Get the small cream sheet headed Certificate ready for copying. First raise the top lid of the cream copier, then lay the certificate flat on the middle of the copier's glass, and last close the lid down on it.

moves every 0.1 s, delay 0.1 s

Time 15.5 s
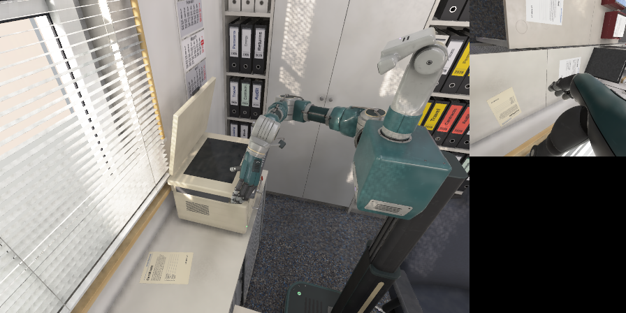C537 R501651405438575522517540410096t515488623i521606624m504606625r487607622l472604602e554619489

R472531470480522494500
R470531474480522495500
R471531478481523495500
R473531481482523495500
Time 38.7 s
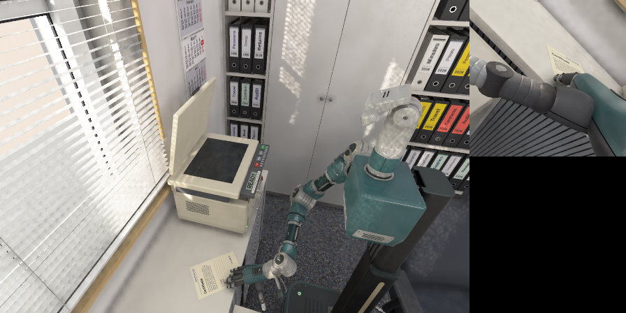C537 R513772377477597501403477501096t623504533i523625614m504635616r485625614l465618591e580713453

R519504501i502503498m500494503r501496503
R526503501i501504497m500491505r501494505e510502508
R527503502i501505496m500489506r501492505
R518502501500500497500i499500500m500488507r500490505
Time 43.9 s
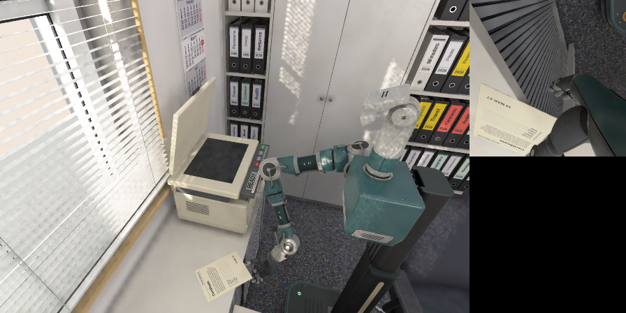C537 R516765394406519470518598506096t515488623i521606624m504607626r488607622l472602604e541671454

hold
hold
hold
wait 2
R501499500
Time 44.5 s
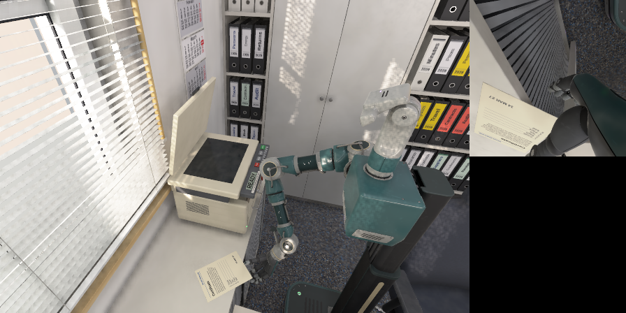C537 R516765395407518469517598505096t515488623i521606624m504607626r488607622l472602604e542672456

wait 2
R500500499
Rt500502501i500493502m500497500r500497500l500497502
R497503497t500508502i500487502m500491500r500492500l500492504e503506502
R494506496t500511501i500485501m500489500r500488500l500490504
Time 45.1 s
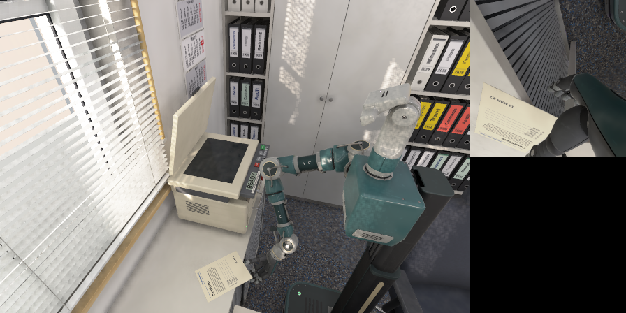C537 R516765395407518469517598505096t515488623i521604625m504606625r488606622l472601604e542671456

R495506497t500513501i500490500m500489500r500488500l501490504e505509504
R497502497t500510500i500491500m500488500r500488500l500491502e506508506
Rt500510500i500490500m500488500r500488500l500488501
R500499499500499501500t500510500i500490500m500488500r500488500l500489500e505505507
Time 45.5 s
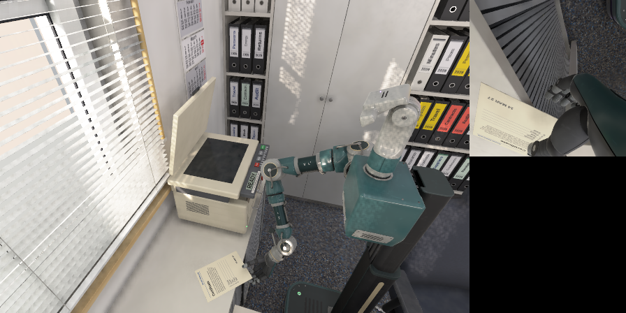C537 R514767394407518469517598505071t515503625i521588626m504591626r488591622l473588609e544675458

Rt500510500i500490500m500488500r500488500l500490499e506506509
Rt500509500i500488500m500488500r500488500l500490500e506506508
Rt500509500i500486500m500488500r500488500l500488500e505505507
Rt500510500m500487500r500488500l500495500e505505506
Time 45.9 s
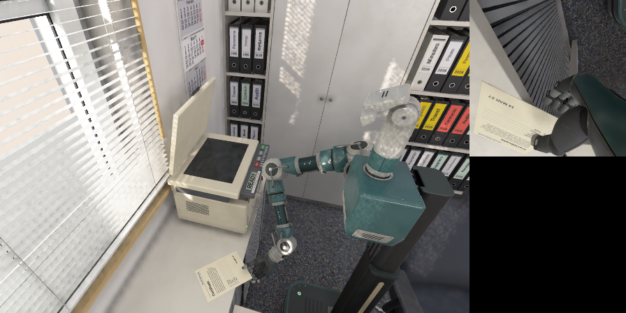C537 R514767394407517468516599505044t515515625i521574626m504575626r488575622l472573609e547677460

Rt500511499i500492499m500494499r500495500l500495500
Rt500512499m500494499r500495500l500497500
Rt500507498i499494498m500497499
Rt499500500i500499500m500499500
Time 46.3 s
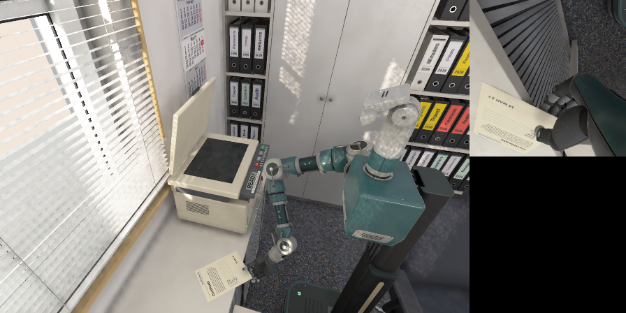C537 R514767394407517468516599505020t515528624i521562625m504564625r488564622l472565609e548678462

Rt500502501m500498501r500498500l500499500
Rt500502501i500498501m500496501r500495500l500495500
Rt500504500i500496500m500495500r500495500l500495500
Rt500506500i500495500m500494500r500494500l500494500
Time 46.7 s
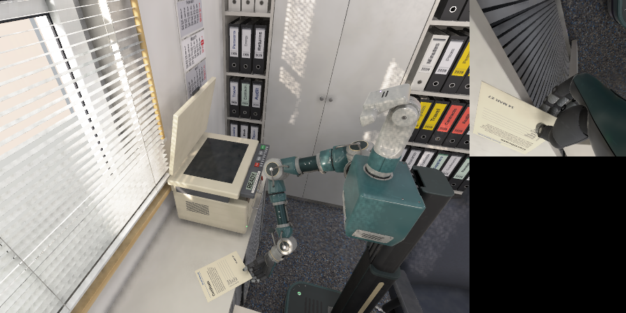C537 R514767394407517468516599505014t515531625i521560625m504560626r488560622l472562609e548678462

Ri500495500m500494500r500494500l501494500
Rt500505500i500495500m500495500r500494500l501494500
Rt500505500i500495500m500496500
R500499499t500505500e502502503
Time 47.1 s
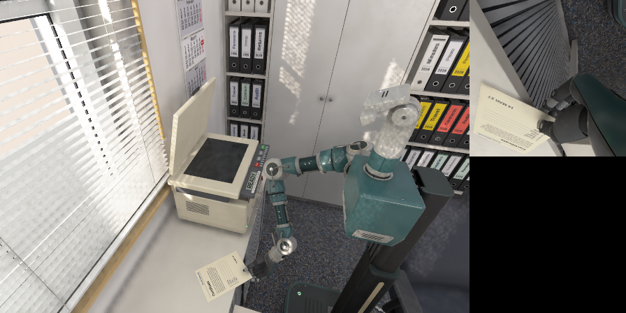C537 R514767394407517468516599505001t515537625i521553626m504553626r488553622l473554609e548678462

R501498500t500504499i500497499m500498499r500498500l500498500
R501495500t501510496i499493497m500497498r500496500l500496500e504502508
R501489499t502516493i499491496m500496497e504500509
R502482498t502517493i499490496m500496498r500497498e506499513
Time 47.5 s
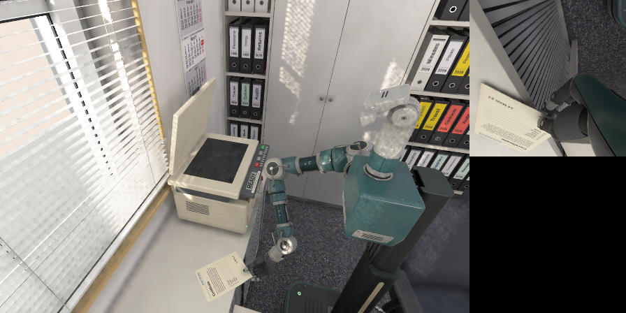C537 R514766394407517468516599505000t515539625i521551626m504551625r488550622l473551610e549679464

R503475498r500496498e509499518
R504473499t501516494i499489496r501497499e511501520
R503474499r501498499e508498516
R502482499
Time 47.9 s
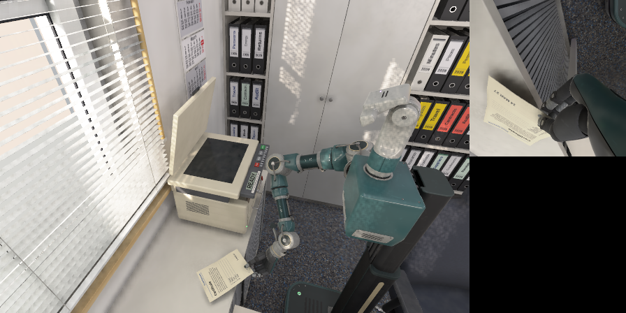C537 R515757394407517468517598505000t516540624i522552626m504550625r487548622l473549609e552679470

hold
hold
R500500499
hold
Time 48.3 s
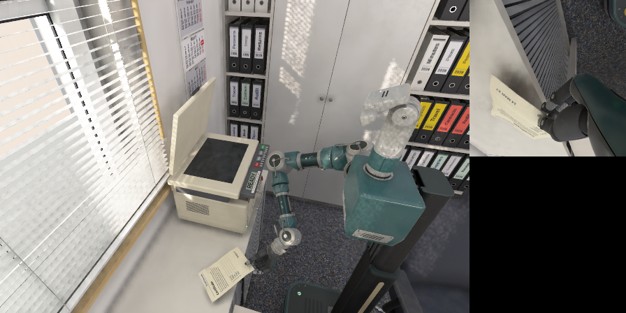C537 R515752394407517468517599505000t516540624i522551626m504550625r488548622l473549609e553678473

R500498499
R500492499e500493500
R500485499e500485500
R501479499e500479500
R501474499e499476501
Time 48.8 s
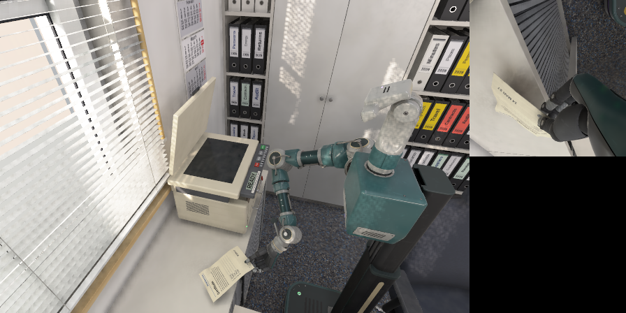C537 R515748394407517468516599505000t516540624i522551626m504550625r488548622l473549609e553675473

R501474499e499476501
R501477499e500478500
R501478499e500478500
R501478499e500479500
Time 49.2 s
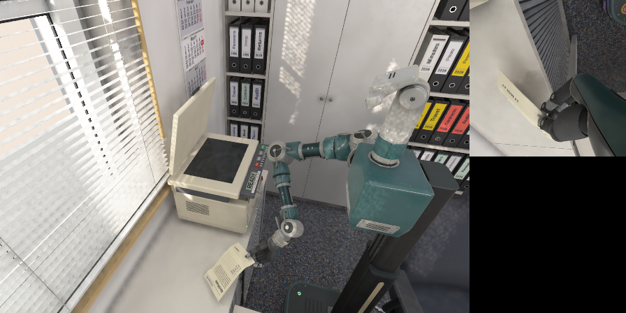C537 R515738394407517468516599505000t516540624i522551626m504550625r488548622l473549609e552665473

R500481499e500481500
R500482499i498488495m500498499r500499499e500482500
R500481499e500482500
R501481498e500482500
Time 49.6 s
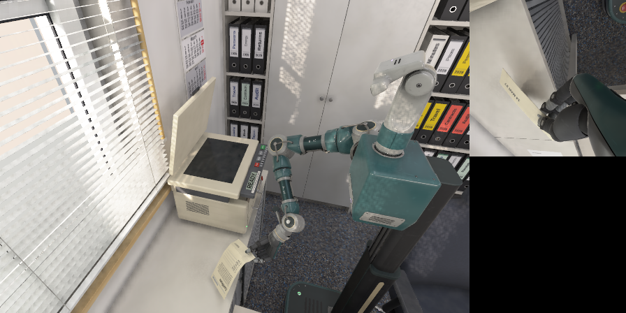C537 R515729394407517468516599505000t516540624i522551626m504550625r488548621l473549609e552656473

R501482499e501482500
R501482499e501481499
R501484499e501481499
R501489498e501487498
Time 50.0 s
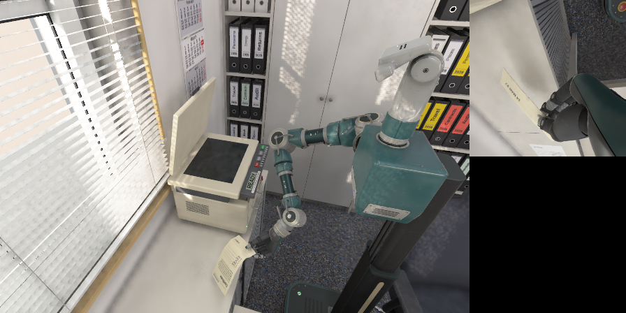C537 R515721394407517468516599505000t516540624i521551626m504550625r487548621l473549609e552649473

hold
hold
hold
R500499500
